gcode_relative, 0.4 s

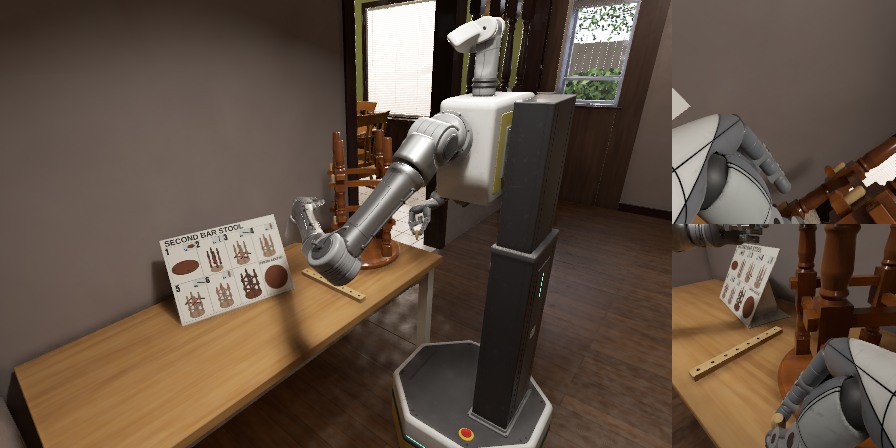R 320 -131 765, -23 52 -82, 91 41 0, 0, tips 17 40 134, 17 63 135, 7 49 68, -11 47 60. L 575 167 932, 1 -100 0, -100 -1 0, 14, tips 15 -30 134, 16 -72 136, 7 -47 80, -11 -44 71. Base. Camera -406 1129 1411, 63 -68 -39, -75 -67 -4

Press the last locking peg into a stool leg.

T1 G91 G1 X18.4 Y-76.0 Z37.5 A0.1 B-0.1 C2.8 S0.0
T2 G91 G1 X-0.1 Y-0.3 Z0.1 A0.0 B0.0 C0.0 S13.4
